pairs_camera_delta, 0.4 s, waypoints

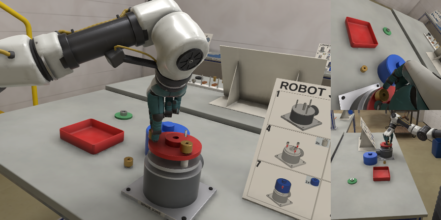R -22 45 573, -7 94 33, -16 -34 93, 16, tips 18 25 124, 15 67 124, 6 45 63, -10 43 56, -22 41 51. Base. Camera 387, 8 -94 -33

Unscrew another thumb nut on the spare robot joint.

position x=+1 y=+1 z=+0 rotation rx=-0.6 ry=+6.5 rz=+2.4 grip=+1 thumb thumb_x=-2 thumb_y=-1 thumb_z=+0 index index_x=+0 index_y=+2 index_z=+1 middle middle_x=+0 middle_y=-2 middle_z=+8 ring ring_x=+0 ring_y=-2 ring_z=+6 little little_x=+0 little_y=-1 little_z=+4 | base forward=+0 left=+0 turn_left=+0.0
